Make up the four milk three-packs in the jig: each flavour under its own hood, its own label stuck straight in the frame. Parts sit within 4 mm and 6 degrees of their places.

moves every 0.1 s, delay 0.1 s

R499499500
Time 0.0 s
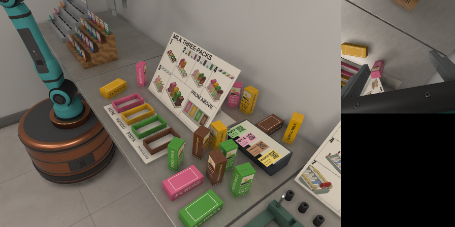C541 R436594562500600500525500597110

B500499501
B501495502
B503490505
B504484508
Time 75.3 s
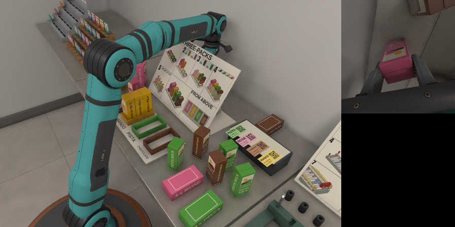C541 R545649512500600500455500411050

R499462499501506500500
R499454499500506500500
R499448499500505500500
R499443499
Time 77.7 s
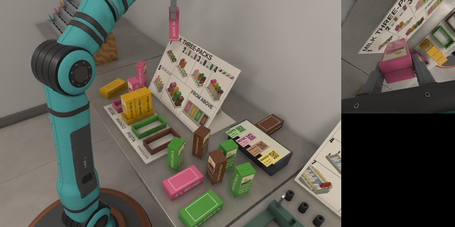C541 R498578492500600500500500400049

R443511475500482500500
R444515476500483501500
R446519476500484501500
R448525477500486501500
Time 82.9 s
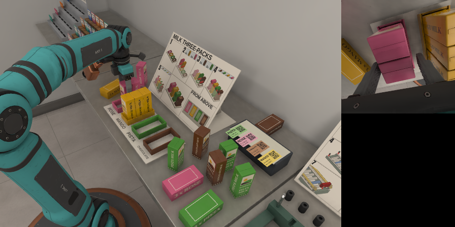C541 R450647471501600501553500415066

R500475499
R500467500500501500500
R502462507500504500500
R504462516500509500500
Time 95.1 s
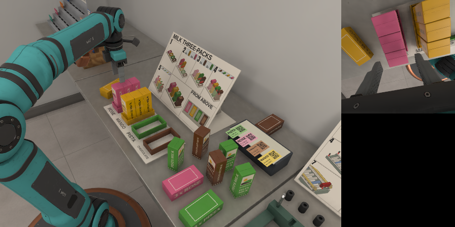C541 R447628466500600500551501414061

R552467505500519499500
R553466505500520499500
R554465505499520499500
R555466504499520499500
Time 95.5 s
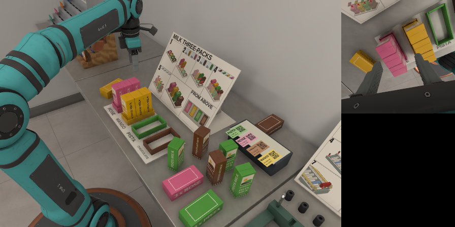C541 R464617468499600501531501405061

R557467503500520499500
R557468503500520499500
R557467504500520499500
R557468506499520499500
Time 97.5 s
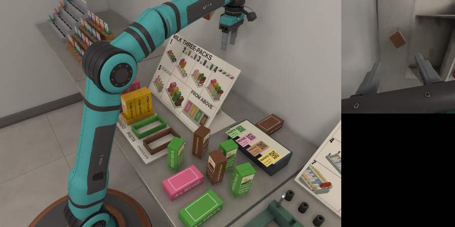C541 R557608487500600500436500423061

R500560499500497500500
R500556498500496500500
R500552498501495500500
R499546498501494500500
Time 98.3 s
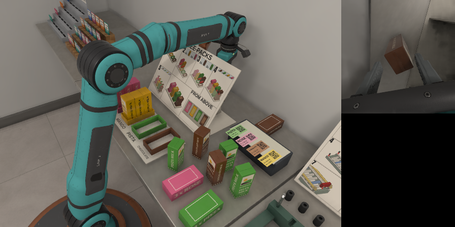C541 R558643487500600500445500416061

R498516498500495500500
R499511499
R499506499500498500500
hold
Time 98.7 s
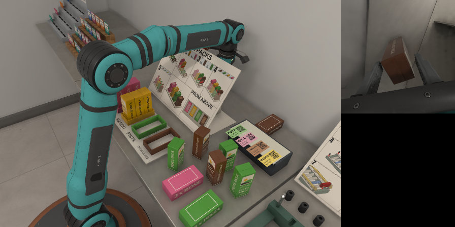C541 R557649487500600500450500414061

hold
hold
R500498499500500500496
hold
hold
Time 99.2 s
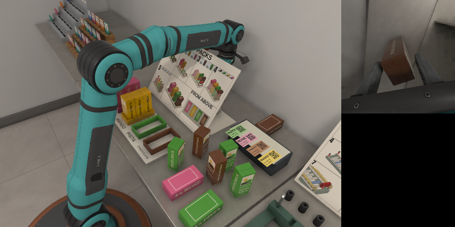C541 R557649487500600500450500413060

R499499499500500500496
hold
R499499499500500500496
hold
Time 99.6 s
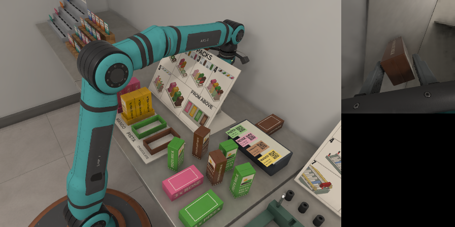C541 R557649487500600500450500413053

R500498499500500500496
hold
R500499499501500500496
R499499499
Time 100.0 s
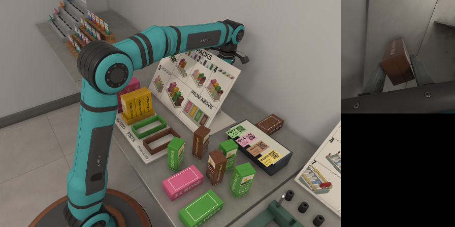C541 R558649487500600500450500413045

R499499499500500500496
hold
R499499500500500500496
hold
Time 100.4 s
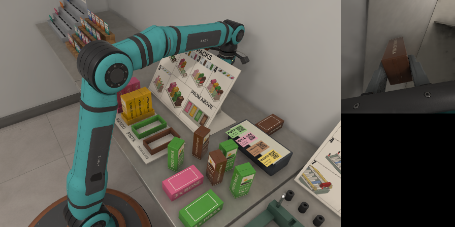C541 R557649487500600500450500413038

hold
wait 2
R500491499500503500500
R501482499500506500506
R501471499500509500500
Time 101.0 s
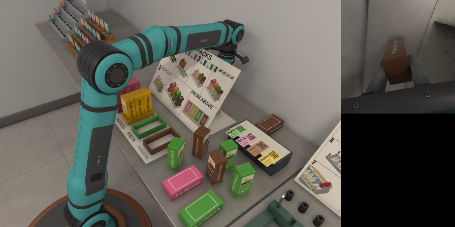C541 R557649487500600500450500414038

R501463499500510499500
R501455499500511499500
R501448499500510499500
R501441498500508500500
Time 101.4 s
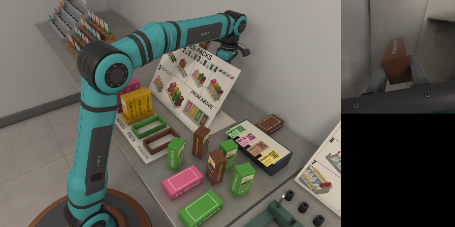C541 R558638487500600500440500420038

R501437497500505500500
R501436496500504500500
R501435496500503500500
R500435496500503500500
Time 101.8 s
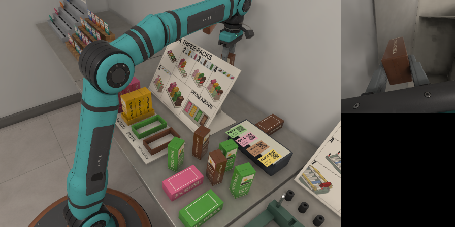C541 R558619487500600500434500425038

R499435495500503500500
R498437495500503500500
R497439492500503500500
R491442487500504500500
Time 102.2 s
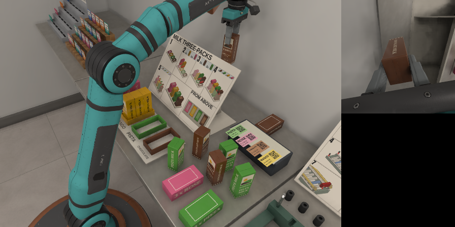C541 R558597485500600500432500427038

R483445478500504500500
R473456468500505500500
R467469459500505500500
R462483453500506500500
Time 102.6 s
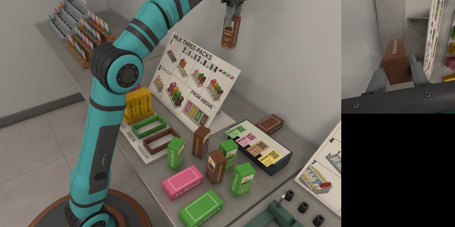C541 R554579480500600500428500430038

R460492451500505500500
R459497451500505500500
R459499451500505500500
R459501452500505500500
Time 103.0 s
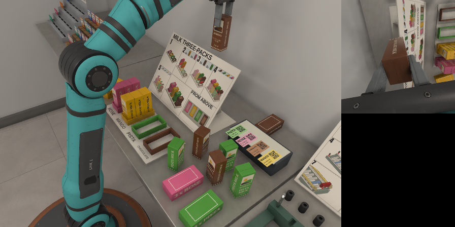C541 R541575464500600500424500435038

R459503453500505500500
R458506453500505500500
R458510454500505500500
R458516455500504500500
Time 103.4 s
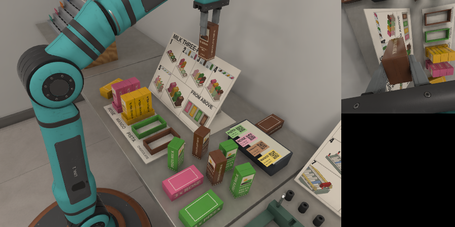C541 R528577448500600500420500439038

R460521458500503500500
R463527461500503500500
R465532462
R469539466
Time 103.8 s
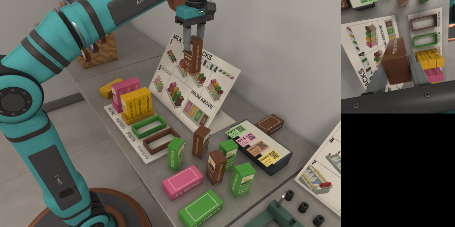C541 R514584434500600500418500443038

R472544470
R474549474
R476551477
R478552481
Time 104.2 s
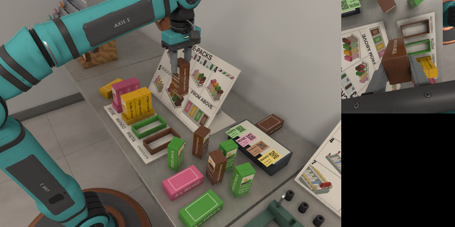C541 R505599423500600500417500444038

R482552486
R488550491
R492546495
R496541498
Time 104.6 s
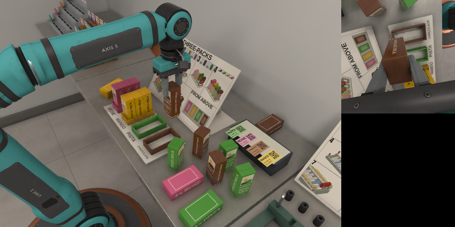C541 R499617418500600500417500444038

R498537499
R499531500
R500526499
R499520500
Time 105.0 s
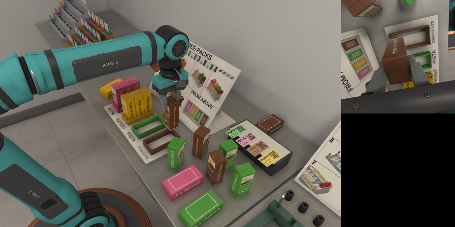C541 R498631417500600500417500444038

R499515500
R498509500
hold
hold
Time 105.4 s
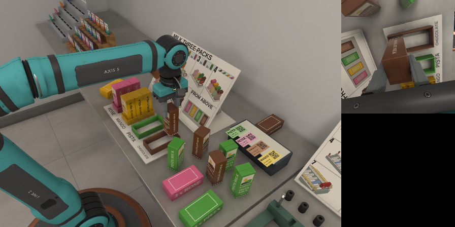C541 R498637418500600500417500444038

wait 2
R500500499
R499503499
R499505498
R499506498500501500500
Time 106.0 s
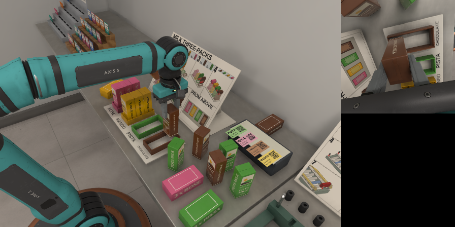C541 R498638418500600500417500444038

R499505499
R499506500
R499506500
R499506499
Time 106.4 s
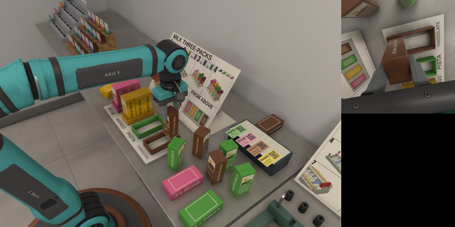C541 R498641417500600500417500445038

R499505499
R499505499
R500506499
R500506499
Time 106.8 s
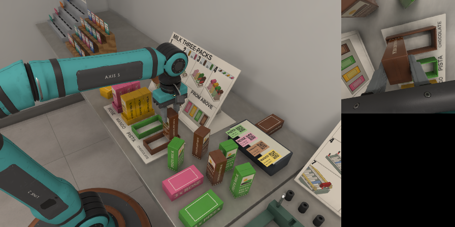C541 R498643417500600501417500445038

R500506499
R499506499
R499506499
R499504499
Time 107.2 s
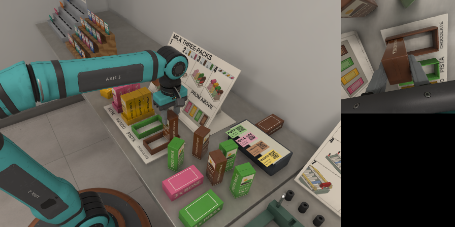C541 R498645417500600501417500445038

hold
hold
hold
R500500499500500500526
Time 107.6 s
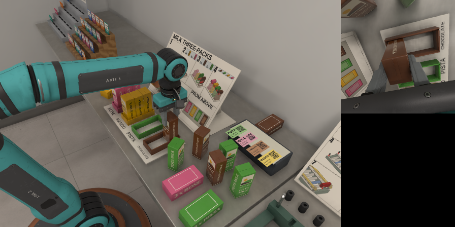C541 R498647417500600500417500445038

hold
hold
R499499500
hold
hold
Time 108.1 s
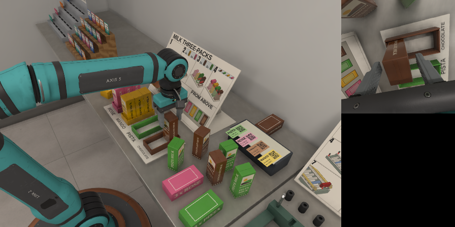C541 R498647417500600500417500445064

R499496499
R499489499
R499479499
R500469500
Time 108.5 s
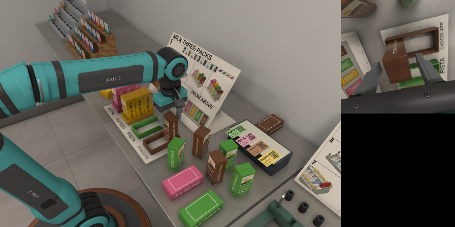C541 R498645417500600500417500445064

R505465497500498499500
R516467490499494500500
R529475481499490500500
R541486473499487500500
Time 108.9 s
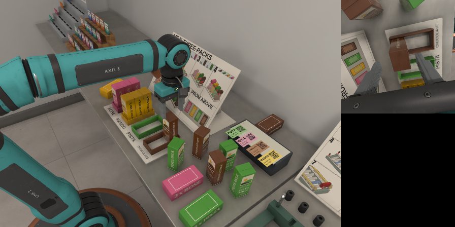C541 R501634416500600500419500441064

R547495468500485500500
R548500467500484500500
R544506470500485500500
R535515476499488499500
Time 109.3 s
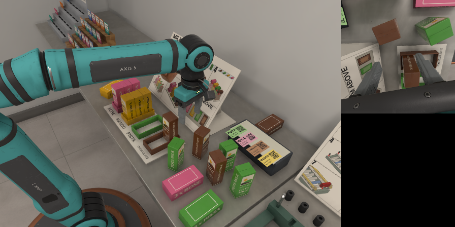C541 R516632406500600501430500428064

R525524483499492499500
R514530490
R506531496
R501529500
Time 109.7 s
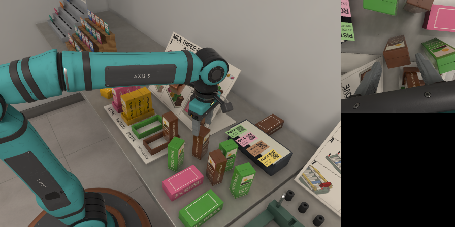C541 R525641400500600500437500422064

R499523501
R499518501
R500512500
hold
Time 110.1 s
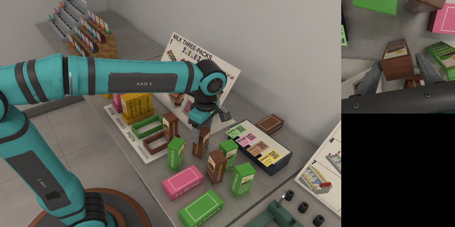C541 R525649401500600500437500422064

R500502500
hold
R499499500
hold
R499499500500499500496
hold
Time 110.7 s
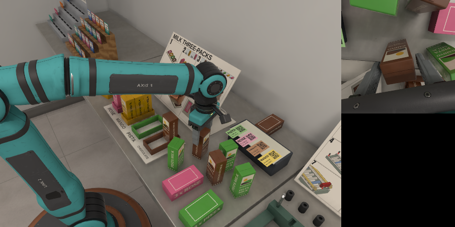C541 R525650401500600500437500422064

R499499500500500500496
hold
R499499499500500500496
hold
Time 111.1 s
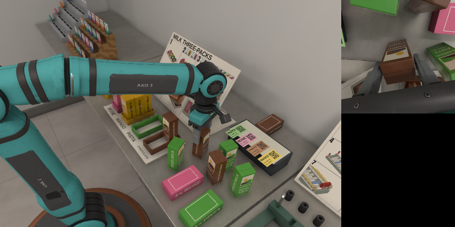C541 R525650401500600500437500422057

R499499499500500500496
R499499500
R499499500500500500496
hold
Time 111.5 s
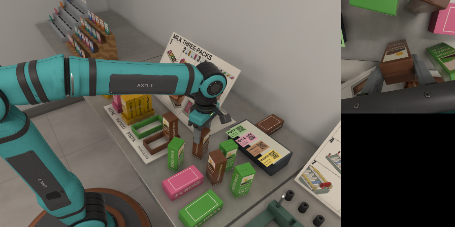C541 R525650401500600500437500422049

hold
hold
R499491500500500500496
R499481500
R499469499
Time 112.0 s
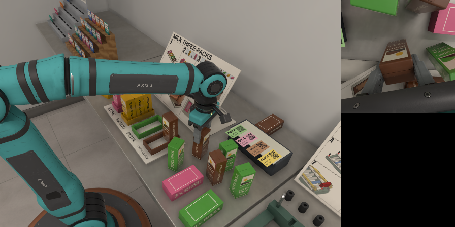C541 R525649401500600500438500422048

R498462499
R499453499
R500448500
R500442501
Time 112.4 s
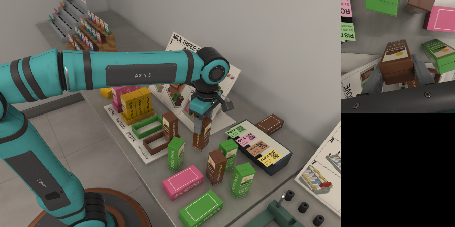C541 R525636401500600500438500422048

R498441501500501500500
R493446501500506500500
R489455500500512499500
R484471501500518499500
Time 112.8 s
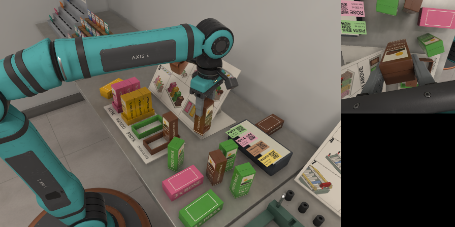C541 R524618401500600500435500424048

R481484502500521500500
R479494503500522500500
R479497503500523500500
R479498502500523500500
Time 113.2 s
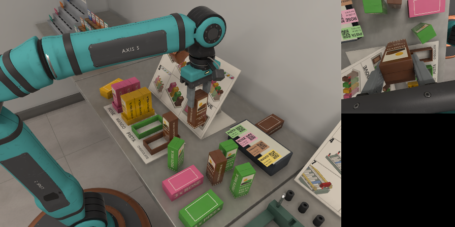C541 R518612402500600499419500442048

R478498502501523500500
R479499502501522500500
R479498503500522500500
R479497503500522500500
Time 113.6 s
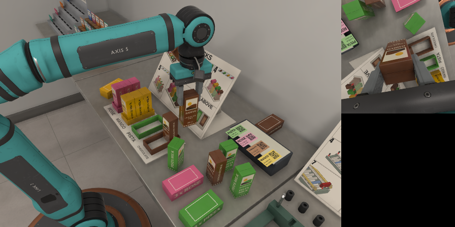C541 R511612403500600500406500466048

R479497503500523500500
R479498502500523500500
R479498502500523500500
R479498503500523500500
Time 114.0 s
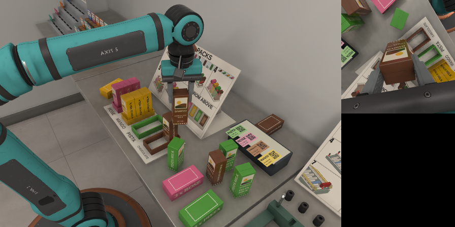C541 R505612404500600499400500492048

R479498503501523500500
R479498502501523499500
R479498501500523499500
R479499502500523500500
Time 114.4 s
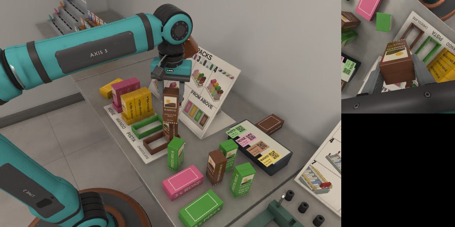C541 R498612405500600500402500519048

R479499502500523500500
R479501503500523500500
R480503503500523500500
R482507503500523500500
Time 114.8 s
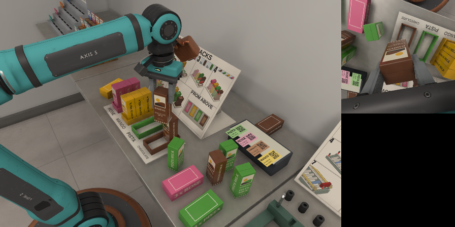C541 R491612406500600500411500545048

R484510503500522500500
R486515504500522500500
R489521505500521500500
R493526506500520500500
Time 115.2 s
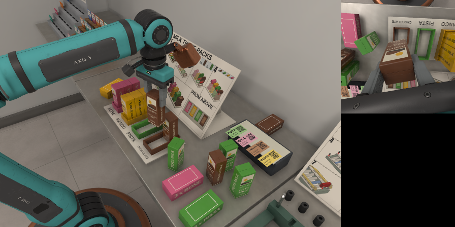C541 R486617407500600499426500567048

R497529505500518500500
R501532505500514500500
R503533505500510500500
R505531505500506500500
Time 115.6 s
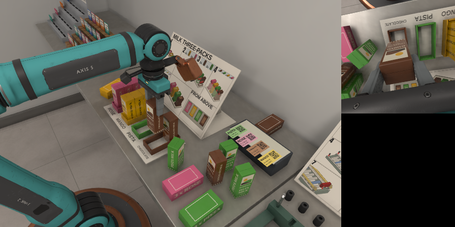C541 R485627409500600499441500581048

R506527505
R506521504
R505516504
R502509502
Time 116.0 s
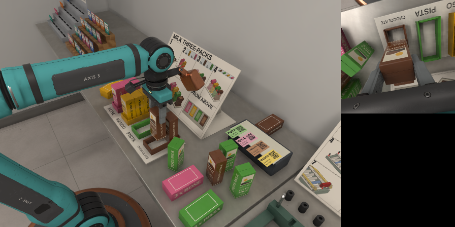C541 R487636411499600499444500583048

R501504501
hold
hold
hold
R500499500
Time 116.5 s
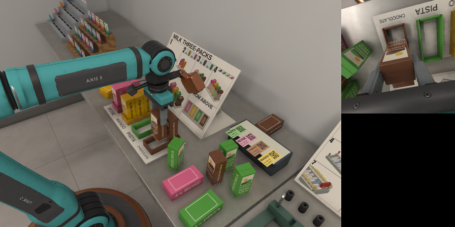C541 R488638411500600499444500583048

R501501501
R502503501
R503504502
R503504501
R502505501
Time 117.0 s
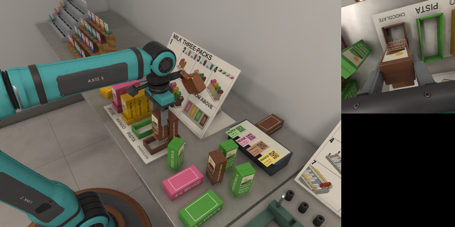C541 R489640412499600499444500583048

R501506500
R500506500
R500506500
R500506500
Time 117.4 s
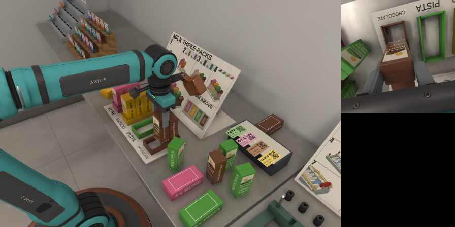C541 R490642412499600499444500583048

R500506500
R499505500
R499505500
R499505500
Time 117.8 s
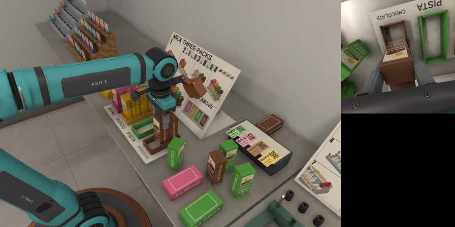C541 R490645412499600499444500583048

R499506499
R499506499
R499505499
hold
